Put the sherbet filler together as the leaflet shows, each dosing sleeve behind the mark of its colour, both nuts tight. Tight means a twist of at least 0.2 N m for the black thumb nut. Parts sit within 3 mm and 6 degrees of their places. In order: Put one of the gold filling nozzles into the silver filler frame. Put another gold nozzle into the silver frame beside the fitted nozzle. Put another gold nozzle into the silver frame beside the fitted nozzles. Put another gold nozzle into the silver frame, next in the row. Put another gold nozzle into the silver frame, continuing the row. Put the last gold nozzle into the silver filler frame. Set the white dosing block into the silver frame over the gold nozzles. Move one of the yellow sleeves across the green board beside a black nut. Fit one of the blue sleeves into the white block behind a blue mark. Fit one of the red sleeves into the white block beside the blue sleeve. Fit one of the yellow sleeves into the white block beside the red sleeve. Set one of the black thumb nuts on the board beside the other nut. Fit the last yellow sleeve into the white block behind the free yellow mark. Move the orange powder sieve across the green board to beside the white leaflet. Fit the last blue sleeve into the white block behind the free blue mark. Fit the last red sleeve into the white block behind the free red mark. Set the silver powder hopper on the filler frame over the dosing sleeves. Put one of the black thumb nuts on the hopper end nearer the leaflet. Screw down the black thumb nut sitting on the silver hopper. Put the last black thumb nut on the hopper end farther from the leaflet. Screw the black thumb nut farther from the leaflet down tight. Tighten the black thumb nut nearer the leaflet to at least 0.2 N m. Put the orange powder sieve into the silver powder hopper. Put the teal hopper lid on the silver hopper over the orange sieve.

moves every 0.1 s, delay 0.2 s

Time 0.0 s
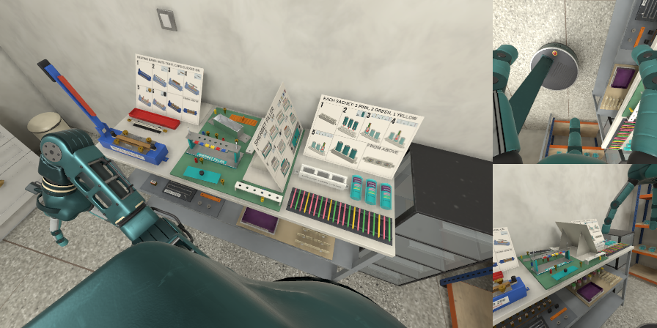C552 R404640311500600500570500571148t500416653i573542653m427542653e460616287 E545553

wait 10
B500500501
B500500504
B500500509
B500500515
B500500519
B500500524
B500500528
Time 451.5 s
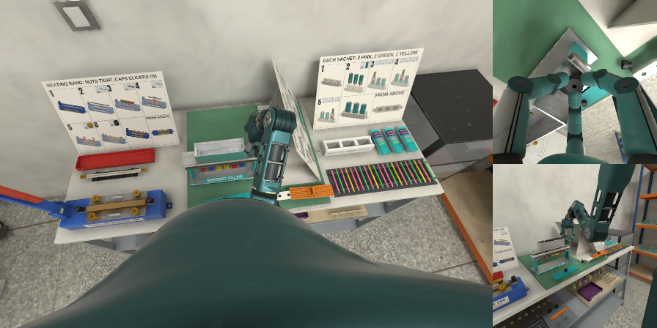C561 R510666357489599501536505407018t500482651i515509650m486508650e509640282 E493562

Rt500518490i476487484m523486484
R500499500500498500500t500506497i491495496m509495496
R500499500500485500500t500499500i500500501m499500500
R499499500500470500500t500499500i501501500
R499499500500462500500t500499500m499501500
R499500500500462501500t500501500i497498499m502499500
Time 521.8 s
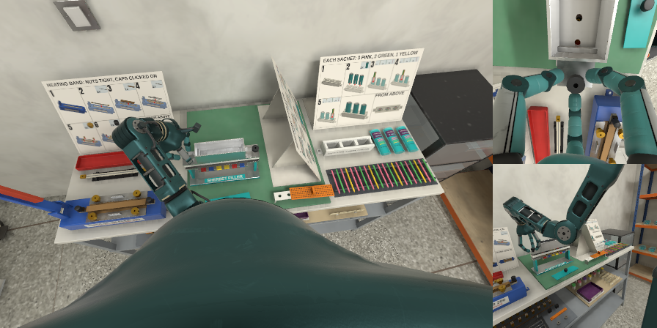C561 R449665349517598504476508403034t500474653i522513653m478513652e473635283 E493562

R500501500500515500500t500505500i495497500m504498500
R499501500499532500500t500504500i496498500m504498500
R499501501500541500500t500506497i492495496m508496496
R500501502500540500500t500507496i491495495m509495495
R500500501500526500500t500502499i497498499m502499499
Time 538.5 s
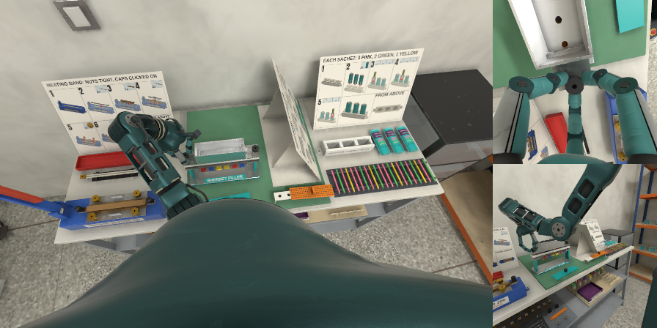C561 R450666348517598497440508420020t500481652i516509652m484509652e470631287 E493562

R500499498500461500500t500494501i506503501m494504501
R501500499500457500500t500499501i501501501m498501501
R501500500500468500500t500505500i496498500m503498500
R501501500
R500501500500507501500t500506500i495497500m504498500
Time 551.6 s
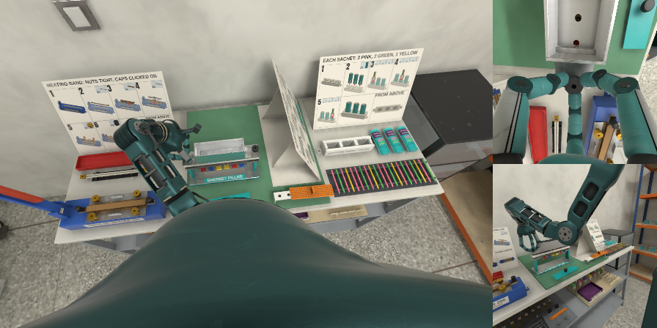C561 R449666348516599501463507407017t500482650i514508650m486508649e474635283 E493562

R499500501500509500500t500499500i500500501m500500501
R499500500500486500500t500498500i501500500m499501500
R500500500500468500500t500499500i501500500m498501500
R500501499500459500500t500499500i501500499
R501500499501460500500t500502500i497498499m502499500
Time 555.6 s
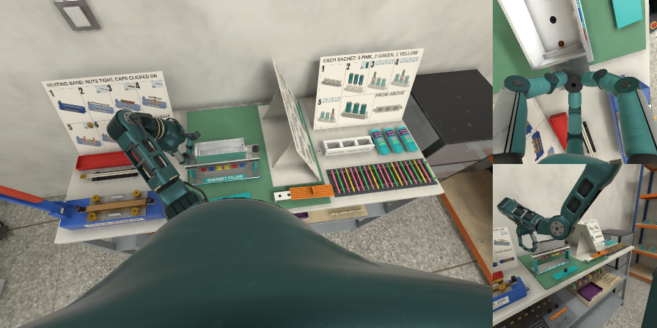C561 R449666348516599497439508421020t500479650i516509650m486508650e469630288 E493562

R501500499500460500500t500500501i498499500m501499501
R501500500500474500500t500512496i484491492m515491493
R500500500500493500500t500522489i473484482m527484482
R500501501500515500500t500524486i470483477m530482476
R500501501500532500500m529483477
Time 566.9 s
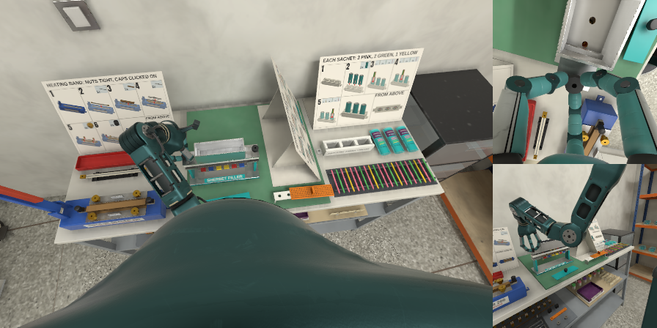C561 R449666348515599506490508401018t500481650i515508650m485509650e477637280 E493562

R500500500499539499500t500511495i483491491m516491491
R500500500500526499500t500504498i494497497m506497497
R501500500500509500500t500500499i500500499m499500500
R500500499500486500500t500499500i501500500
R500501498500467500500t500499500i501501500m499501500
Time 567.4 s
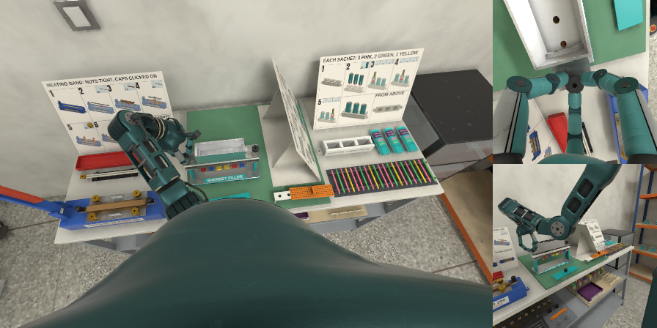C561 R449666348517599497438508422019t500481650i515509651m485508650e469630288 E493562

R500501498500458500500t500499500
R501500499500460501500t500499500i499500500m501500500
R501499500501474501500t500509496i488493494m512493494
R500500500501493500500t500519491i476486485m523487485
R499500501500516500500t500522489i474485482m526485482
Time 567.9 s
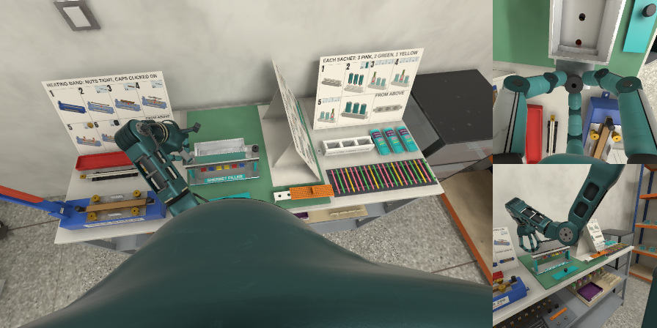C561 R449666348516599504483507402023t500479651i517510651m484509650e476636281 E493562

R499500501499532500500
R499500502500540500500t500522488i474485481m526485482
R500500502500539499500t500518491i478488486m521488486
R500500502500526499500t500506497i492496496m507496496
R501499501500509500500t500499500i501500500m499500500
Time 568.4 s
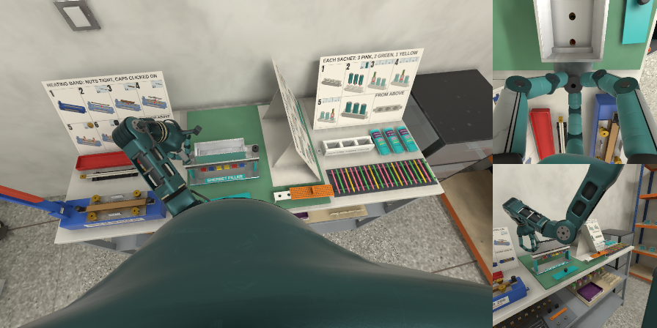C561 R449666348516599500456507410017t500481650i514508650m487508649e472633285 E493562

R501499500500486500500t500499500i501501500m499501500
R500500500500468500500t500498500i501501500m499501500
R500500499500459500500t500499500
R501499499500460501500t500501500i497498499m501500500
R501499499501474501500t500512496i484491492m514492493
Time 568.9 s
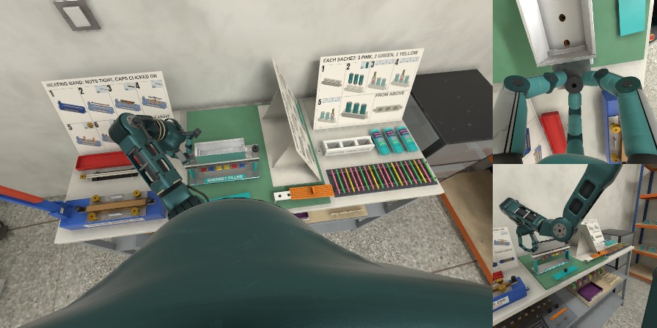C561 R449666348517599500455508411023t500479651i517510651m484509650e472633285 E493562

R501500500501493500500t500522489i472484481m526485482
R500501502500515500500t500522488i472484480m527484481
R499500503499532500500t500520489i476486483m524486484
R500500503500541500500t500522487i473485480m526485481
R500501503500541499500t500518490i478487485m521488486
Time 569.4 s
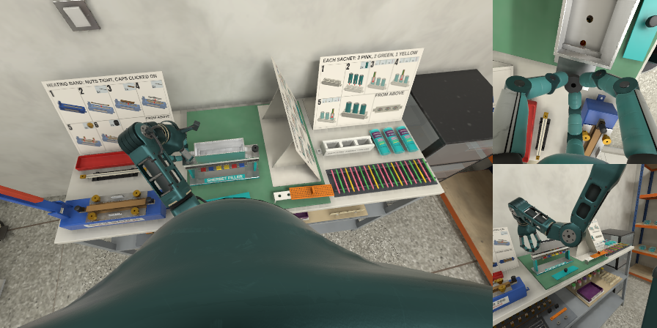C561 R449666348516599505483508402017t500481650i514508650m486508649e476636281 E493562

R500500502500527499500t500506497i492495496m508496496
R501500501500509499500t500499500i501500500m499500500
R501500500500487500500t500499500m499501500
R501500500500469500500t500498500i501501500m499501500
R501500499500459501500
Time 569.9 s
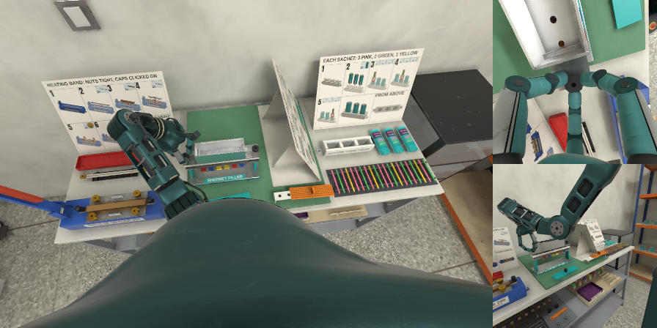C561 R449666348517599496438508422018t500480650i514508650m486508649e469630288 E493562

R501500499501460501500t500500501i498499500m500500501
R501500500501475500500t500512495i484490491m514492493
R501501501500493500500t500522489i472484481m526485483
R500501502500515500500t500522488i472484480m527484481
R500500501500532500500t500515493i479488487m519489488
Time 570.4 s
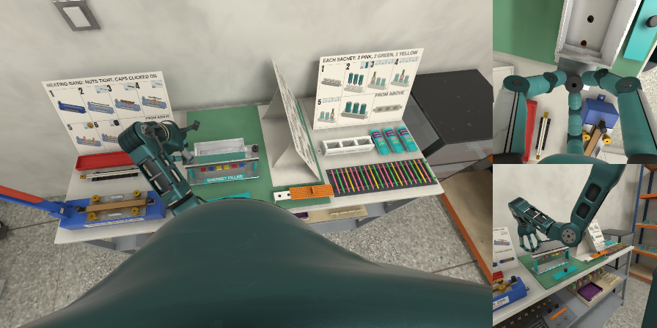C561 R449666348516599506490508401021t500479651i515509650m485509650e476637280 E493562

R500500501500541500500t500517492i476486484m522487485
R500501501499540499500t500514493i480489487m518490488
R500500501499526499500t500505498i493496497m507496497
R501500500500508499500t500499500i501500500m499500500
R501500499500486500500
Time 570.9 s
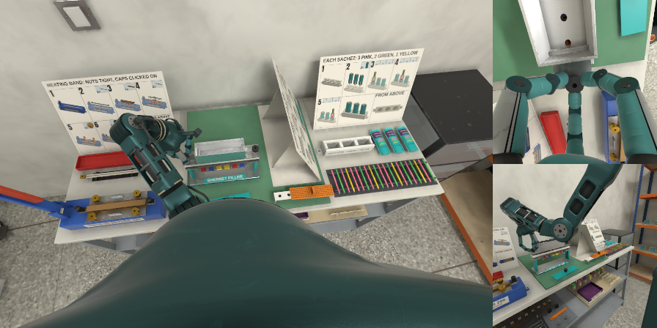C561 R449666348516599498444507417018t500481650i515509650m486508649e470631287 E493562

R500500499500468500500t500498500i501501500m499501500
R500500499500458501500
R501500499501459501500t500500501i498499500
R501500500501474500500t500511496i484491492m514492493
R500500500500493500500t500521489i472484481m526485483
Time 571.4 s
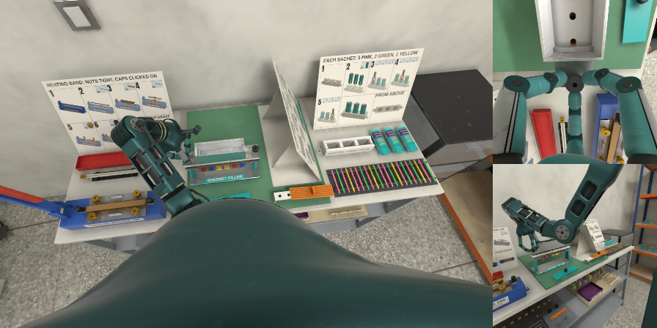C561 R449666348517599502469507405023t500479650i517510651m484509650e474635283 E493562

R499500501500516500500t500522488i472484479m527484481
R499500502500532500500t500520489i474485482m524486484
R500500503500540500500t500521488i474485480m525486482
R500500503500540500500t500523486i471483478m527484480
R501500502500527499500
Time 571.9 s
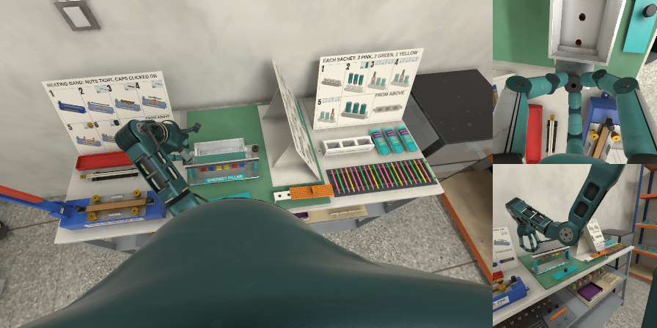C561 R449666348516599502470507405017t500481650i514508650m487508649e474635283 E493562

hold
Rt500523487
hold
Rt500518491i478487485m521488486
R501500502500501500500t500506497i492495496m508495496
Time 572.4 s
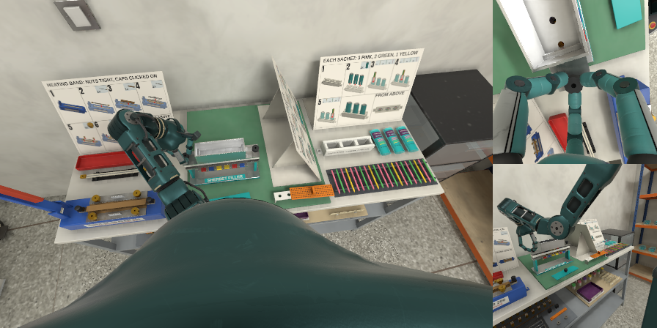C561 R449666348517599496437507422017t500481650i514508650m487508649e469630289 E493562

R501499502500499500500t500499500i501500500m500500501
R501499501500484500500t500499500m499501500
R502499501500468500500t500498500i501500500m499501500
R502500500501459500500
R501500499501460501500t500500501i497498499m501499500
R501500499500474501500t500512496i483490491m516491492
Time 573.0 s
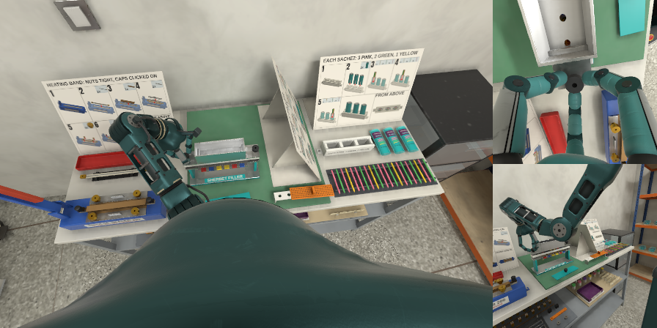C561 R450666349517599499455507411022t500479650i517510651m484509650e472633285 E493562

R501500499500493500500t500522489i472484480m528484482
R501501501500516500500t500524486i469482476m531482477
R501501502500532500500t500522487
R501500502500541499500t500519489i473484480m527484481
R501500501500540499500t500514493i478488486m521488487
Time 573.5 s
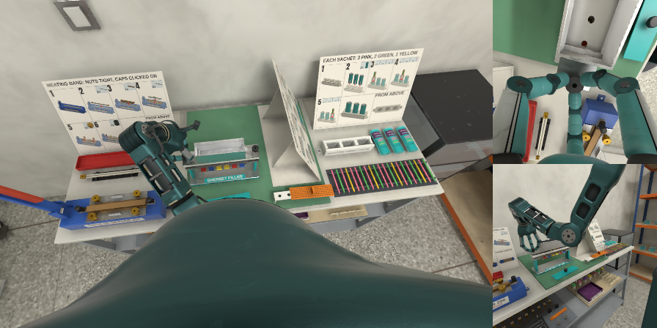C561 R450666348516599505483507402018t500483650i515508650m485509650e476636281 E493562

R501500501500526499500t500505498i492495496m508496496
R501500500500508500500t500499500i500500501m499500500
R501500499500486500500i501500500
R501500499500468500500t500498500m499501500
R501500499500458500500i501500499
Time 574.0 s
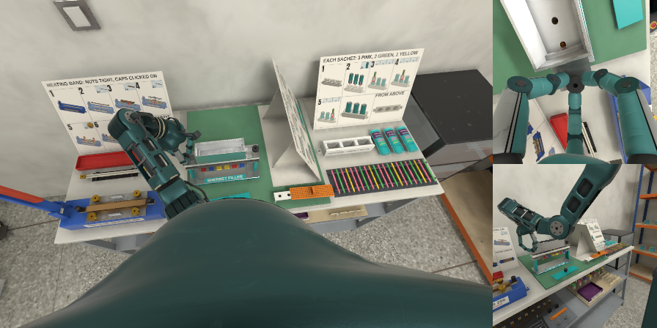C561 R450666349516599496437508422019t500483650i516509651m485509650e470630288 E493562

R501500499500459500500t500499501i496498499m502499500
R500500499501474500500t500511496i483490491m515491492
R500501499500493501500t500521489i471484481m527484482
R500501500500515501500t500522488i472484479m528484480
R499501501500532500500t500519489i475485482m526485482
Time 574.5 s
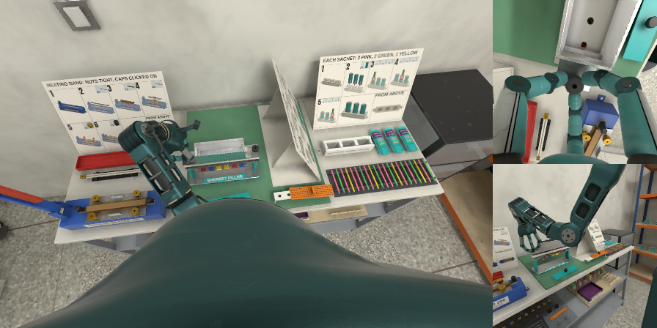C561 R450666348516599506490508401020t500481650i515509650m484510650e476637280 E493562

R498501501500540499500
R498501501500539499500t500514492i480488487m521488487
R499500501500526499500t500505498i493496497m508496497
R499500501500509500500t500499500i501500500m499500500
R499500500500486500500t500499500
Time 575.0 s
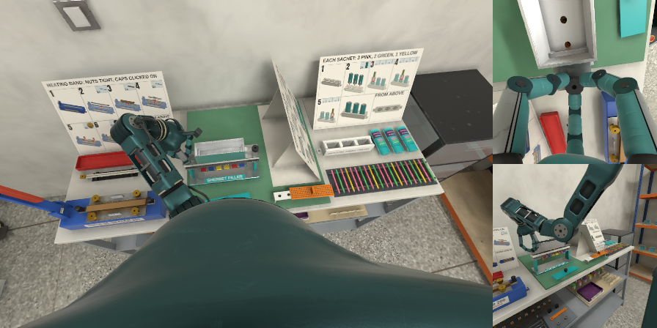C561 R450666349516599498445508417017t500483650i514508650m484509650e470632287 E493562

R500500499500468500500t500498500i501500500m498501500
R500500499500458500500
R500500499500459500500i498499499m502499500
R500500500500474500500t500511496i484491492m516491493
R500500501500494501500t500521489i473484481m527484482
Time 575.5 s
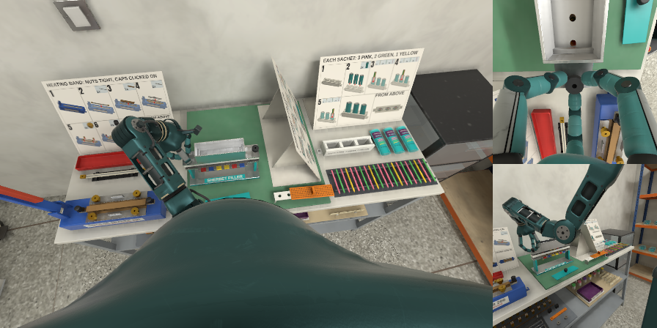C561 R450666348517599502469507405023t500480650i516509651m482510650e474635283 E493562

R500500502500516501500t500523488i472484479m527485481
R500500502500532500500t500523487i472484479m526485481
R500500503500541499500t500524486i472483478m527484480
R500500503500541499500t500518490i478487485m521488486
R501499503501527499500t500506497i492495496m508496496
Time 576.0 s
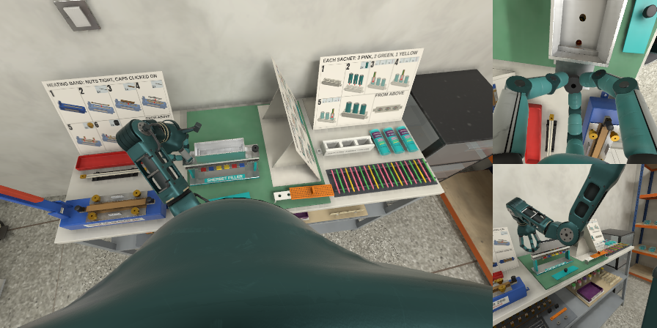C561 R450666348516599502471507405017t500482650i514508650m486508649e474635283 E493562

R501499502501510499500t500499500i501500500m499500500
R501499501500487500500t500498500m499501500
R501499500500469500500t500498500i501501500m499501500
R502499499500459501500i500500499
R501499499501460501500t500498502i503502501m495503502
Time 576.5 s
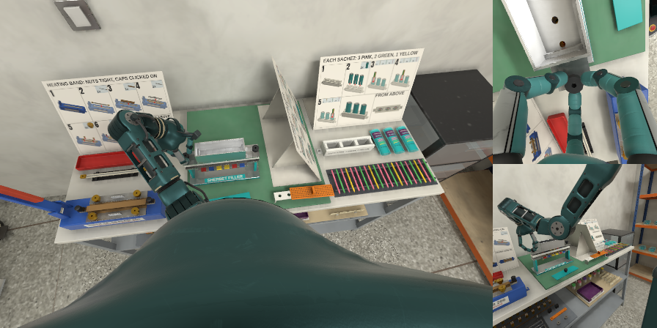C561 R450666348517599497444507418021t500480650i516509651m484509650e470631287 E493562

R501500500501475500500t500500502
R500501500500493500500t500501502m496502502
R500501501500515500500t500503501i502501501
R500501501500532500500t500504500
R499501502500541500500t500506497i493496497m507496497
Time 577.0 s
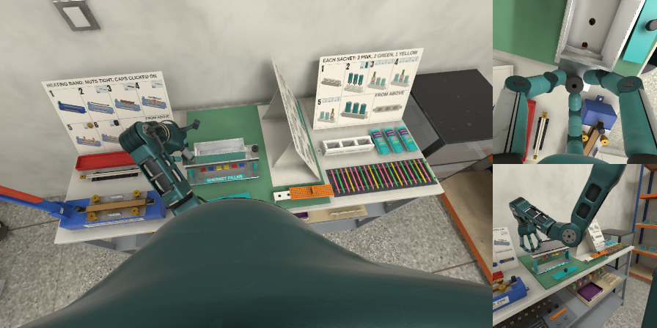C561 R449666348515599506491508401028t500478652i519511652m479512652e476637281 E493562

R499500501500540499500t500510495i486492494m515492494
R500500500500526499500t500505497i490494496m510494496
R500499500500508500500t500497500i500500499m501500500
R500498499500485500500t500492501i505503501m495503501
R500499499500468500500t500491502i506504502m494504502
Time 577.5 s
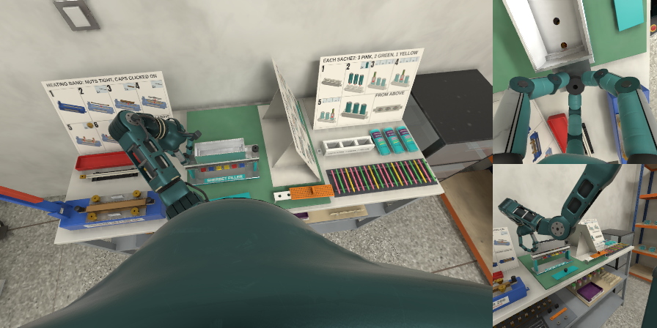C561 R450666348517599497440508421020t500483651i516509651m483510651e470630288 E493562

R500499498500458500500i506503502m494504502
R500499499500460501500t500502501i499500501m501500501
R501500500500475501500t500506500i496498500m504498500
R501501500500493500500i495497500
R500501501500515500500t500506500i495497500m505497500
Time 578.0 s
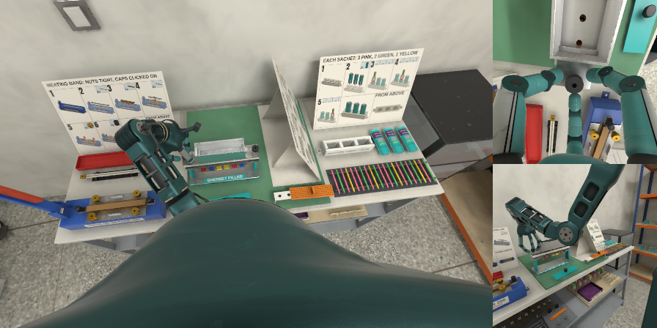C561 R449666348516599504483507402035t500474653i522513653m478513653e476636281 E493562

R499501501500532500500t500504500i496498500m504498500
R499500501500541500500t500508496i491495495m509495495
R500500501500540499500t500507496i491495495m509495495
R500500500500526499500t500502499i498499499m502499499
R500498500500508499500t500498501i502501501m498501501
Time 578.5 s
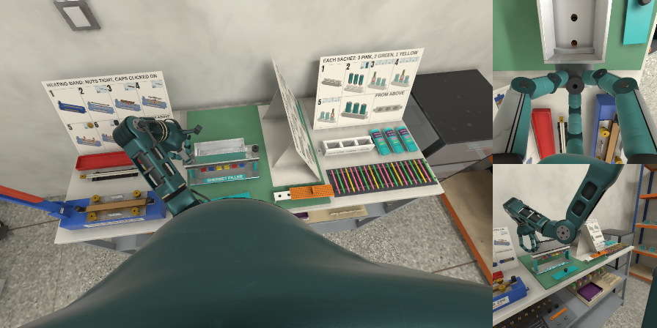C561 R450666348516599500456507410021t500481653i516509653m483510653e472633285 E493562

R500498499500485500500t500497501i503502501m497502501
R500499499500468500500t500497500i503502500m497502500
R500500498500458501500t500497500i503502500m496502500
R501499499500460501500t500504500i496498500m503498500
R501500500501474501500t500506498i494497498m505497498
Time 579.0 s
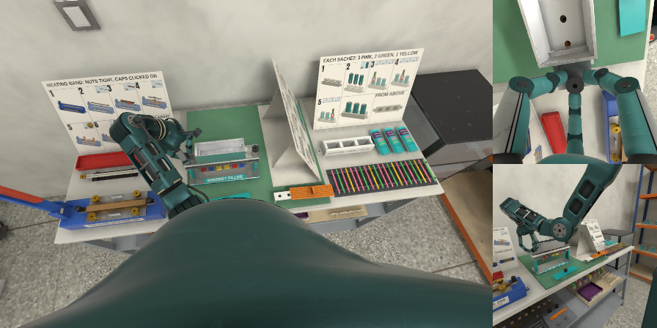C561 R450666348517599500455507411026t500479653i518510653m481511653e472633285 E493562

R501500500501493500500t500515494i483490492m517490492
R500501500500516500500t500501500i499500500m501500500
R499501501499532500500t500506498i494496498m506496498
R499501501499540499500t500512495i487493494m513493494
R500501501500539499500t500513494i485491492m514492493
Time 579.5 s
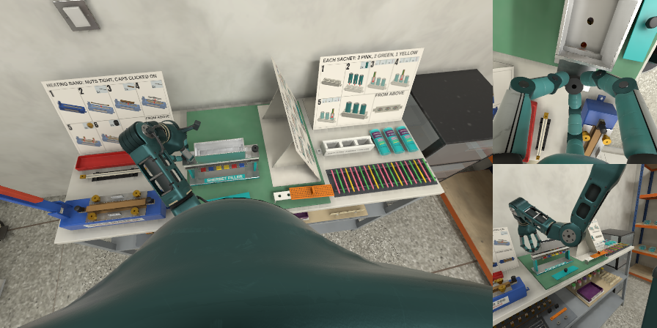C561 R450666348516599505483508402019t500482652i515509652m483510652e476636281 E493562

R500501501500526499500
Rm514492493
hold
Ri486492492m513492493
hold
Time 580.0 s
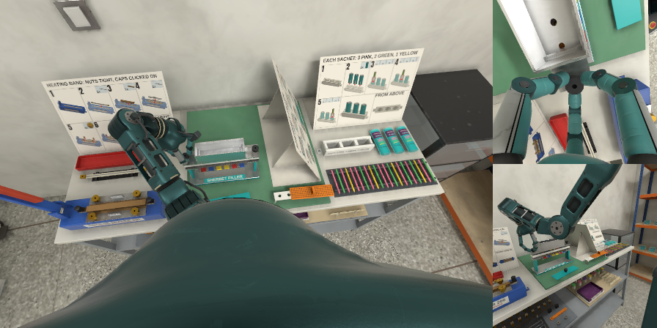C561 R450666348517599496437507423019t500483652i515509652m484509652e469630289 E493562

Rt500507497i491495496m508495497
Ri491495495m508495496
Rt500509496i490494494m510494495
Rt500510495i488493493m511493494
Rt500509496i489494494m510494495
Ri490494495
Rt500505498i494496497m506496497
R500500501500501500500t500501500i499499500m501499500
R499500500500495500500t500499500i501500500m499500500
R499500500500479500500t500499500i501501500m499501500
R500500499500464501500t500498499i501501499m498501499
R500499499501458501500t500498500i502501500m497501500
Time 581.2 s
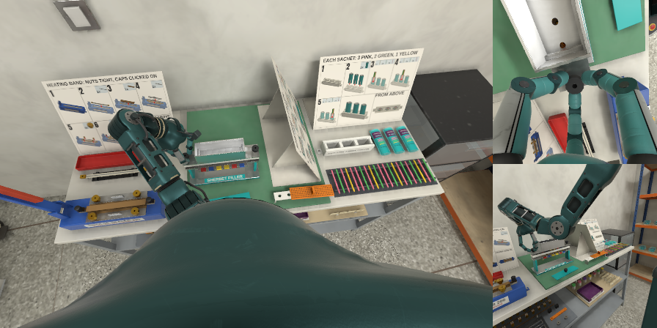C561 R450666348517599497441507419022t500481653i517510653m483510652e469630288 E493562

R501499499501463501500t500501500i500500501m503498501
R501500500501479500500t500508497i491495496m508495497
R501501501500500500500t500519491i478487487m521488488
R500501501500522500500t500527484i469482476m530482477
R500501501500536500500t500521489i476486484m525486483
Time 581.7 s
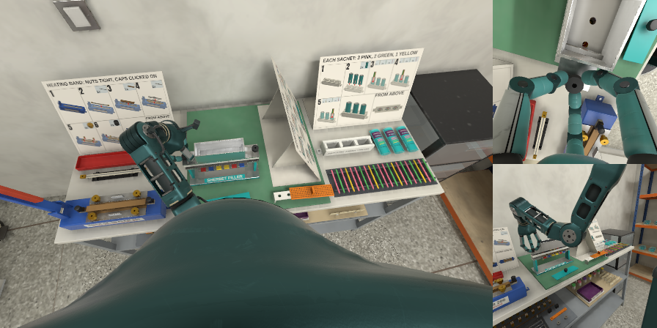C561 R449666349515599506492508401020t500482652i515509652m483510652e477637280 E493562

R500501502500541499500t500515493i483490490m517490490
R500500502500536499500t500509496i490494495m511494495
R500500501500521499500t500502499i498499499m502499499
R500500501500502500500t500499500i500500499m499500500
R500500500500480500500t500499500i501500500m499501500
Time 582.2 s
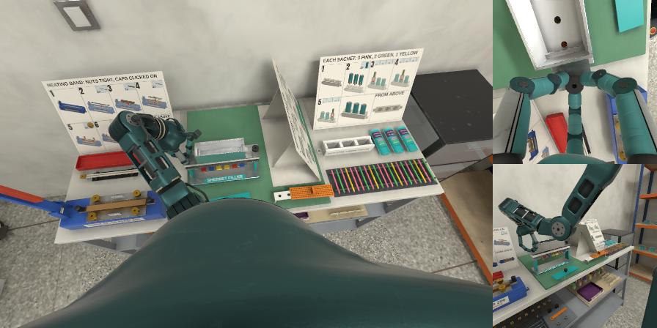C561 R450666349517599498442508419018t500482652i514508651m484509651e470631288 E493562

R500499499500465500500t500498500i501500500m499501500
R501499499500458500500t500498500i501501500m498501500
R501500500500463501500t500499500i502501501m502499501
R501501500500479501500
R500501500500500500500t500499501
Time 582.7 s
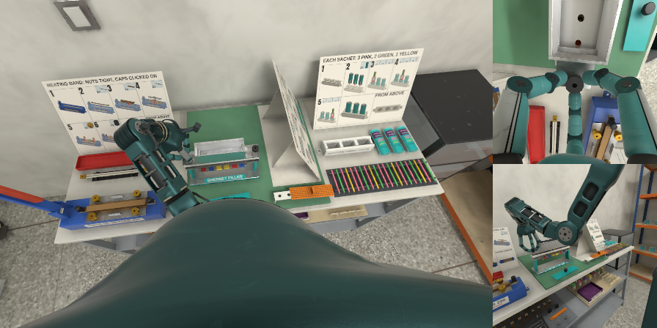C561 R450666349517599504480508402024t500479652i517510652m482510651e474635283 E493562

R500501501500521500500t500502499i496498498m503498498
R500501501500535500500t500514494i482490490m517490490
R500500502500541500500t500524487i471483480m528484480
R500499502500536499500t500523487i473484480m528484479
R500499502500522499500t500512493i483490490m517490489
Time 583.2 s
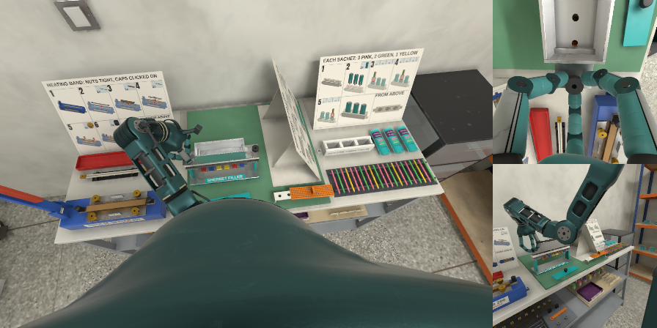C561 R450666348516599501459507409019t500482651i515509651m484509651e474635284 E493562

R500498501500502500500t500498500i499500499m501499499
R500498500500480500500t500491502i507504502m493504502
R500498500500464500500t500491502i508505502m493504502
R500499499500457500500t500492502i508505502m493504502
R501500499501463501500t500504501i498499501m503498501
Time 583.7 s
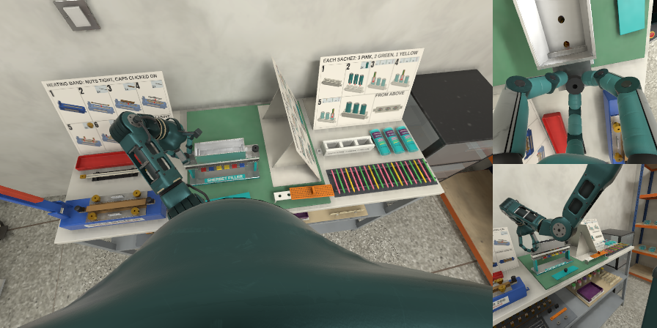C561 R450666349517599499452507413026t500478652i518510651m482511652e471632287 E493562

R501500499501479501500t500505500i496498500m505497500
R500500500500500500500t500506499
R499501501500521500500t500505499i495497499m505497499
R499501501500536500500t500506498i493496497m508496496
R499501502500542500500t500513494i484491491m518490490
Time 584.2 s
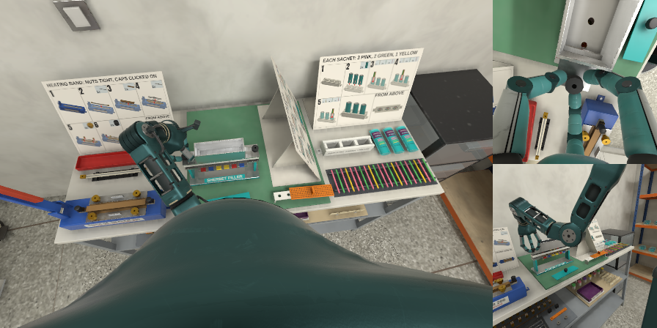C561 R449666349515599506489507401026t500479653i519511653m482511653e476637281 E493562

R500500501500536499500t500513494i485491491m518490490
R501499501500521499500t500506497i492495495m509495495
R500499500500501500500t500496500i502501499m498501499
R500498499500479500500t500492501i506504501m493504501
R501498498500464500500t500491501i507504501m492504501
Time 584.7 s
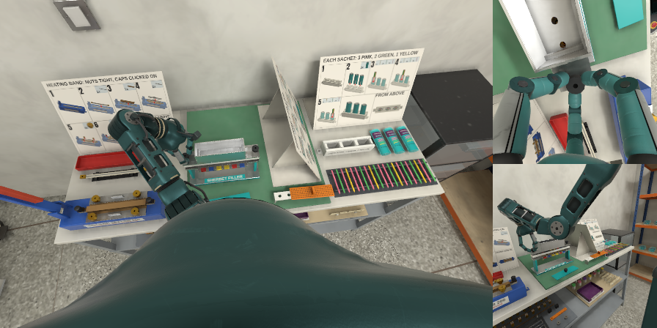C561 R450666349516599496437508423019t500482651i516509651m485509652e469630288 E493562

R501499498500458500500t500494501
R501500499500463500500t500504501i497499501m503498501
R500500500500479501500t500505500i496498500m504498500
R500501501500500501500t500505500
R500501501500522500500t500505500i495497500m505497500
